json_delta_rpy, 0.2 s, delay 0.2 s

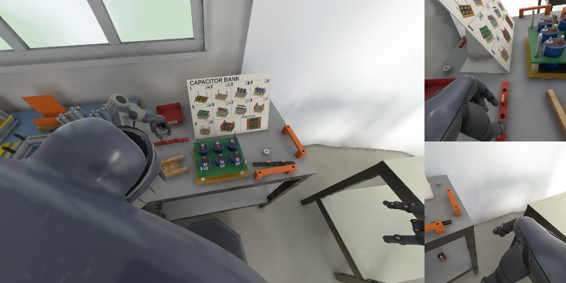R 418 -338 182, 2 50 -87, 100 -7 -2, 94, tips 15 -9 124, 24 98 127, 6 102 125, -10 40 66, -21 39 59. L 322 498 62, -15 -39 -91, -96 29 3, 15, tips 15 -25 125, 15 -68 125, 7 -43 74, -10 -40 66, -22 -39 60. Base. Head 35 54. Camera 92 42 631, 48 33 -81, 57 -82 0

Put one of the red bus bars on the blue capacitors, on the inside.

{"left": {"position": {"x": 2.2, "y": -2.4, "z": 0.1}, "rotation": {"roll": 2.0, "pitch": -1.7, "yaw": -7.6}}}
